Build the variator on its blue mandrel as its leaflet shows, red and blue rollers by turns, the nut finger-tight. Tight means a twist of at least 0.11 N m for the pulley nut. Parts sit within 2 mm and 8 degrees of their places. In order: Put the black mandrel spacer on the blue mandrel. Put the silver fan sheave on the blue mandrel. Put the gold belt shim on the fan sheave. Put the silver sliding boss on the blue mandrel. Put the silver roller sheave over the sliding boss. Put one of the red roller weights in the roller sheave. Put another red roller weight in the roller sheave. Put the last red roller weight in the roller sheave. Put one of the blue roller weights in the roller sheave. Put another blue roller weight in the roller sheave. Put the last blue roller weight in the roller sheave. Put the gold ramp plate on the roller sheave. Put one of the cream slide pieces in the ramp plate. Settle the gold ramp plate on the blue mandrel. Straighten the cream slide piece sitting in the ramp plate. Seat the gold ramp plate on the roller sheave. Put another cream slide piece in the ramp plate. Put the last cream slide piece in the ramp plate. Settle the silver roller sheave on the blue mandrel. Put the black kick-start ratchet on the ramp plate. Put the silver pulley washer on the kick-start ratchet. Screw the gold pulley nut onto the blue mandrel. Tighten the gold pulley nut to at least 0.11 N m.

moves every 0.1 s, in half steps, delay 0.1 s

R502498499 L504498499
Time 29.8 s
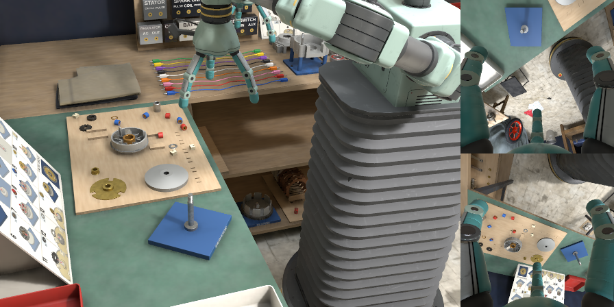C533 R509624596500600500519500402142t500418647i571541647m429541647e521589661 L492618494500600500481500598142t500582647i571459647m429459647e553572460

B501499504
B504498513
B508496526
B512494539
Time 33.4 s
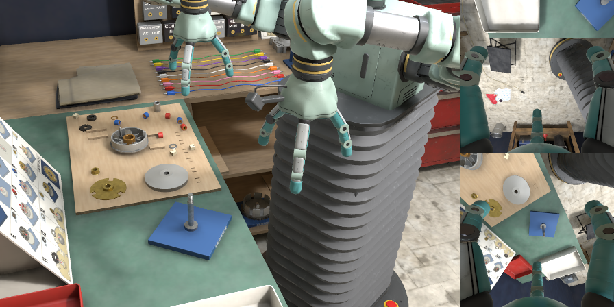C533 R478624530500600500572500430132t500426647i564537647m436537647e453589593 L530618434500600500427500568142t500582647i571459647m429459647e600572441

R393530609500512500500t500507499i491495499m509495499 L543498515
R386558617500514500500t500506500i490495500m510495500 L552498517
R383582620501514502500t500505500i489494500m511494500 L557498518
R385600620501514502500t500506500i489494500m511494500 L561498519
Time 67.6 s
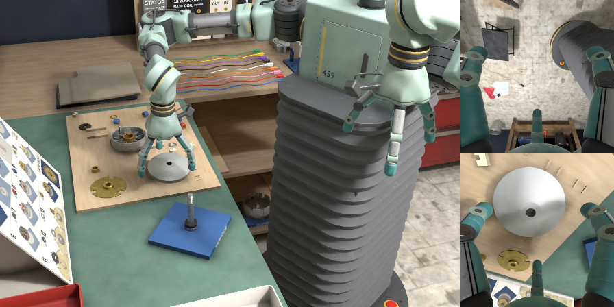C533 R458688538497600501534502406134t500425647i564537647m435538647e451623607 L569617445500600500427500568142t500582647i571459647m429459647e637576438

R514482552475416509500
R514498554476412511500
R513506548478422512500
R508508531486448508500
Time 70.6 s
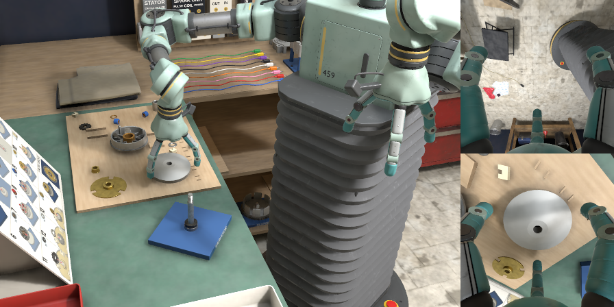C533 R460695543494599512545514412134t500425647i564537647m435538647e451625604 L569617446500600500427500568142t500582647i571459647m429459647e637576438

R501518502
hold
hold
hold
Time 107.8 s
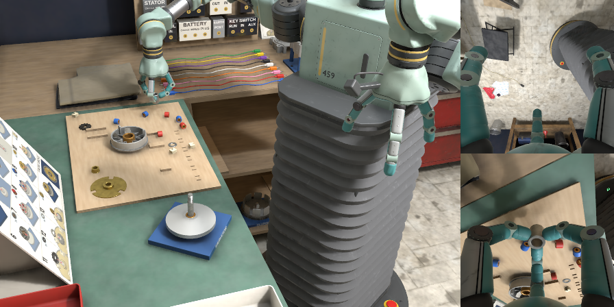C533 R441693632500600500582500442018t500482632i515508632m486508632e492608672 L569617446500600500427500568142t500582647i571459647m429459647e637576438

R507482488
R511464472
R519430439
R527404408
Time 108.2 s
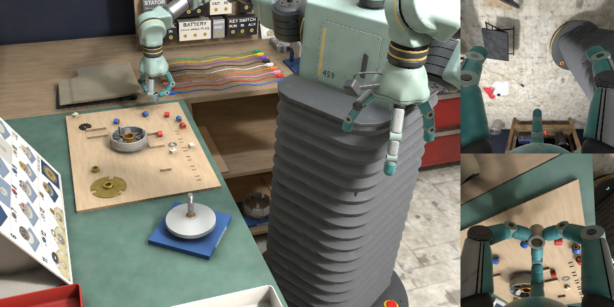C533 R441690629500600500582500442018t500482632i515508632m486508632e492607672 L569617446500600500427500568142t500582647i571459647m429459647e637576438

R535394375
R540402357
R544430346
R543460344
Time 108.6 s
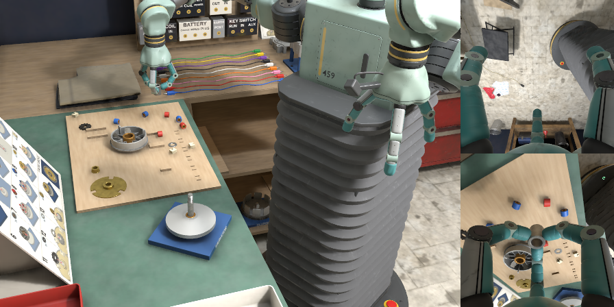C533 R447674608499600500582501442018t500482632i515508632m486508632e483607666 L569617446500600500427500568142t500582647i571459647m429459647e637576438

R545482341
R545494341
R545496341e399536370
R545496343e408528359
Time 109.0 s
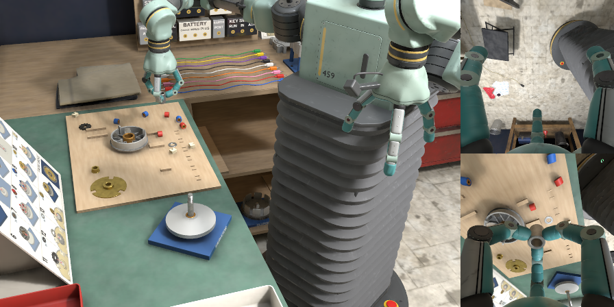C533 R453671582500600500582500442018t500482632i515508631m486508632e466614647 L569617446500600500427500568142t500582647i571459647m429459647e637576438

R545494343e419526344
R545496343e430526339
R545496341e442522331
R545498341
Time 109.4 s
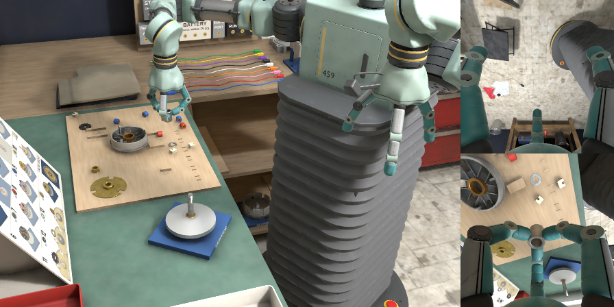C533 R461670555500600500582500442018t500482632i515508631m486508632e454618621 L569617446500600500427500568142t500582647i571459647m429459647e637576438

R545496341
R545496343
R545496343
R543496344
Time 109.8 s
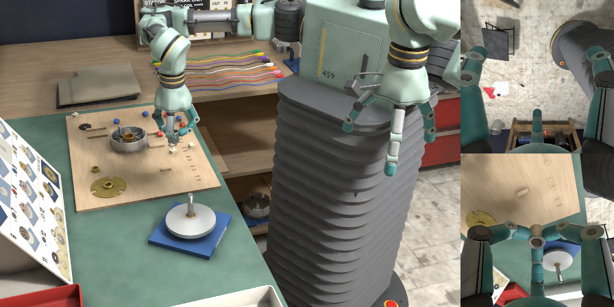C533 R468671528500600501582500442018t500482632i515508631m486508632e450620592 L569617445500600500427500568142t500582647i571459647m429459647e637576439

R543496344
R544498346i492497496m507495496
R542498354
R536498370
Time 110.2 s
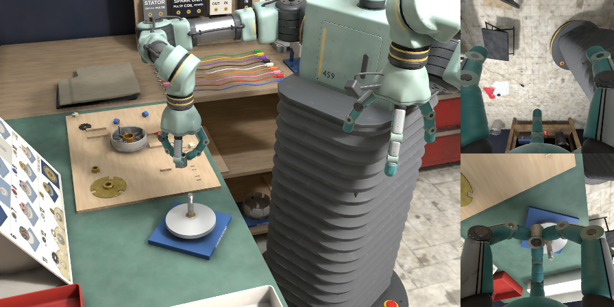C533 R475671501500600501582500442018t500482632i514508631m486508632e455619565 L569617445500600500427500568142t500582647i571459647m429459647e637576439

R526500404
R517502440
R509502473
R504500491
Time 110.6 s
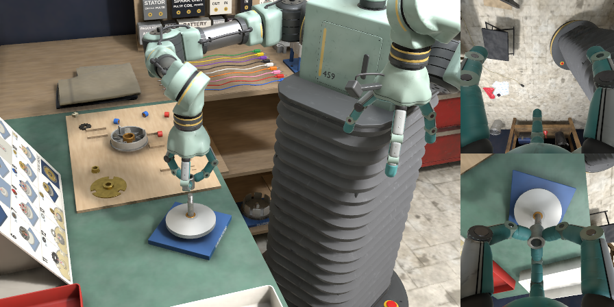C533 R479671485500600501582501442018t500482632i514508632m485508632e461619552 L569617445500600500427500568142t500582647i571459647m429459647e637576439

hold
hold
R501498502
hold
hold
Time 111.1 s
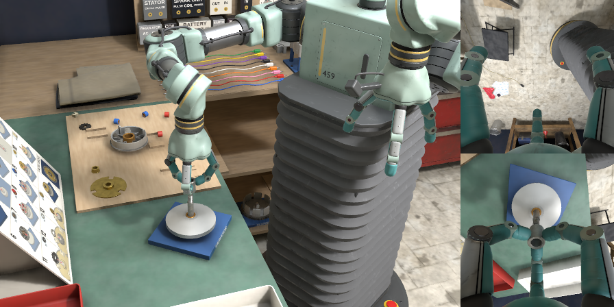C533 R479671484500600500582500442018t500482632i514508632m485508632e461619552 L569617445500600500427500568142t500582647i571459647m429459647e637576439

hold
R500498506
Ri494495496m508495495
hold
hold
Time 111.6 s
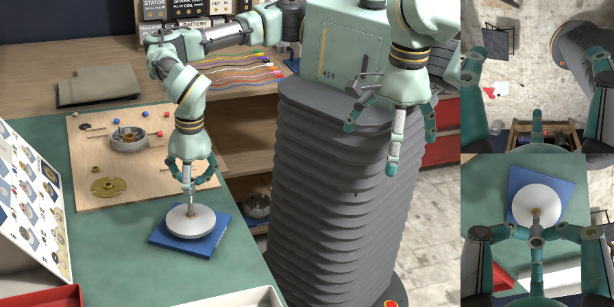C533 R479672484500600500582500442018t500482632i514508632m485508632e461619552 L569617445500600500427500568142t500582647i571459647m429459647e637576439

hold
R499498504
R499500504
R499504504
R499508504
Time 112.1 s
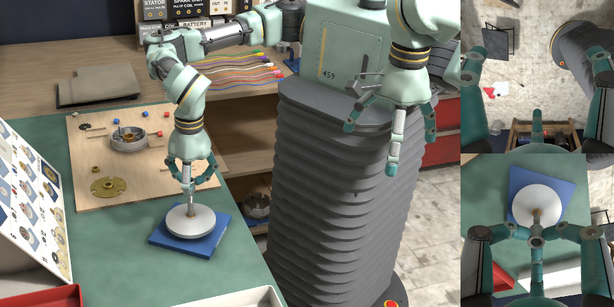C533 R479672485500600500582500442018t500482632i514507632m485508632e461620552 L569617445500600500427500568142t500582647i571459647m429459647e637576439

R499510504
R501512504
R501512502
R501512502
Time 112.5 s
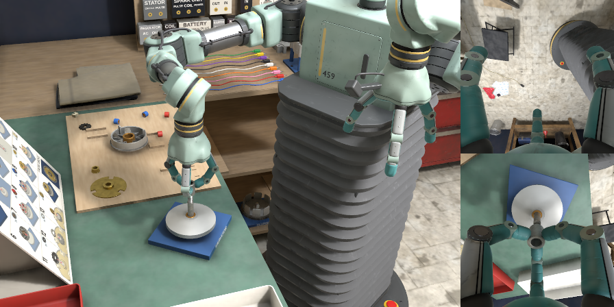C533 R479674485500600500582500442018t500482632i514507632m485508632e461621553 L569617445500600500427500568142t500582647i571459647m429459647e637576439

R501510502
R501510504
R501512504
R501512504
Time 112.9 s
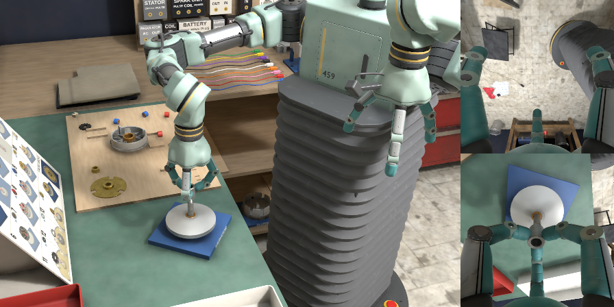C533 R479677485500600500582500442018t500482632i514507632m485508632e461623553 L569617445500600500427500568142t500582647i571459647m429459647e637576439

R501512502
R501510502
R501510502
R501512504
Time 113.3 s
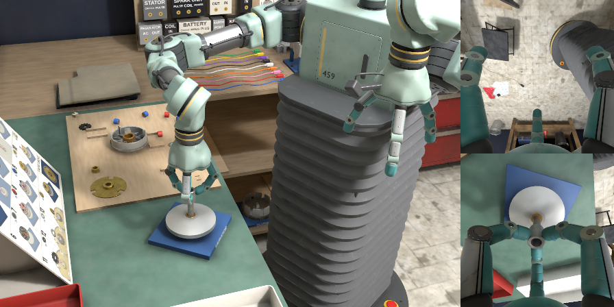C533 R479679485500600500582500442018t500482632i514507632m485508632e461624553 L569617445500600500427500568142t500582647i571459647m429459647e637576439

R501510504
hold
hold
hold
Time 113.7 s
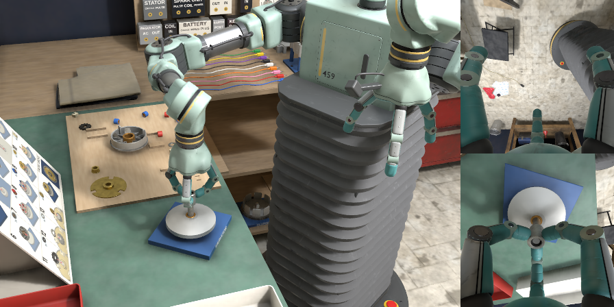C533 R479681485500600500582500442018t500482632i514507632m485508632e461625553 L569617445500600500427500568142t500582647i571459647m429459647e637576439

hold
R499504502
R499512502
R501526502
R501536504
R501536504
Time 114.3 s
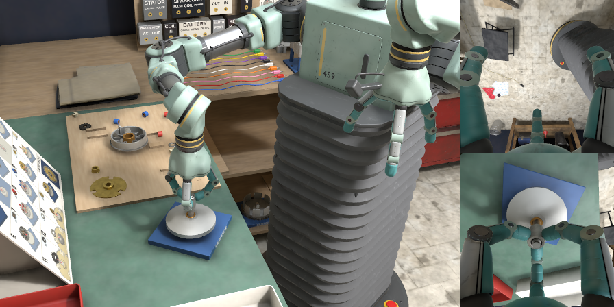C533 R479684485500600500582500442018t500482632i514507632m485508632e462628553 L569617445500600500427500568142t500582647i571459647m429459647e637576439

R501526504
R501514502
hold
hold
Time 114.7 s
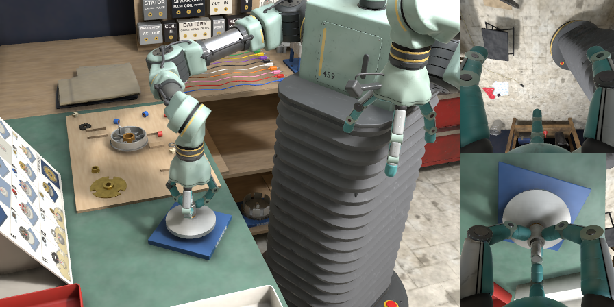C533 R479688485500600500582500442018t500482632i514507632m485508632e462630553 L569617445500600500427500568142t500582647i571459647m429459647e637576439

hold
Rt500504498i495497497m506496496
Rt500501499i498499499m502499499
Rt500499500i501500500m499500500
Rt500498500i502501500m498501500
Rt500497500i503502500m497502500
Rt500496500i504502500m497502500
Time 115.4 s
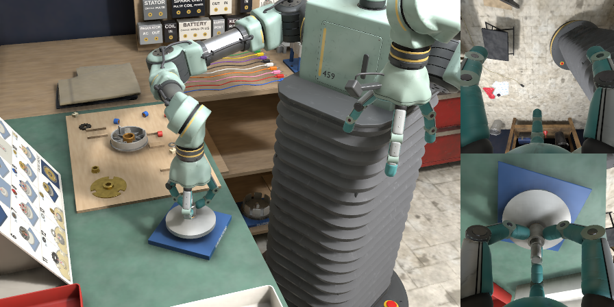C533 R479688485500600500582500442023t500479632i516509632m483509632e462630553 L569617445500600500427500568142t500582647i571459647m429459647e637576439

Rt500495500i505503500m495503500
Rt500497500i504503500m496503500
hold
hold
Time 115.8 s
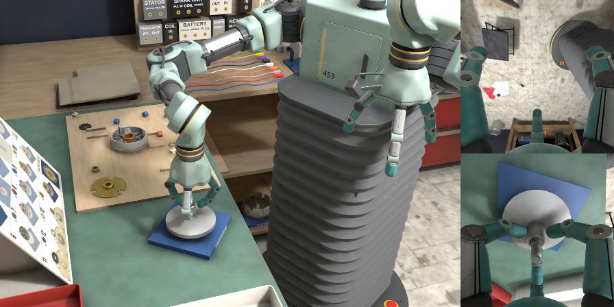C533 R479688485500600500582500442033t500475632i521512632m479512632e462630553 L569617445500600500427500568142t500582647i571459647m429459647e637576439

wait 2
R499482504
R499464504
R499434504
R498418509t500497500i503502500m497502500
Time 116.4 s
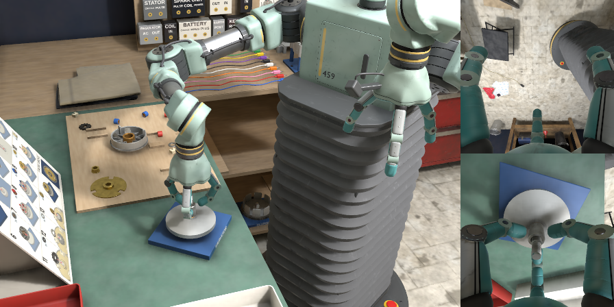C533 R479685485500600500582500442034t500475632i521512632m478512632e461627553 L569617445500600500427500568142t500582647i571459647m429459647e637576439

R488426526499498498500t500491503i511507506m489506506
R474450550499494498500t500486511i517510515m483510514
R454476585500492500500t500474514i519511512m482511512
R435490615500488500500t500471510i520512507m480512507
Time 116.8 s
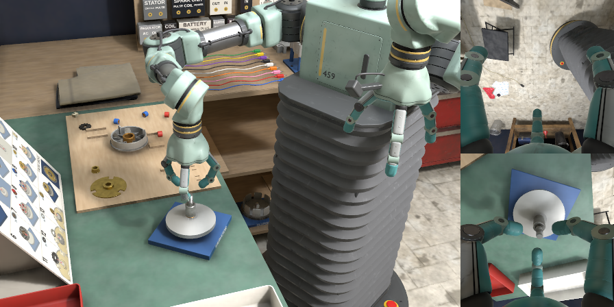C533 R476674489500600500583500444061t500464639i534520642m466520642e457621560 L570617445500600500427500568142t500582647i571459647m429459647e637576439

R425496638500486500500t500472504i522513502m478513502
R421498647500484500500t500483501i517510501m483510501
R420500652500484500500
R420502650502484499500
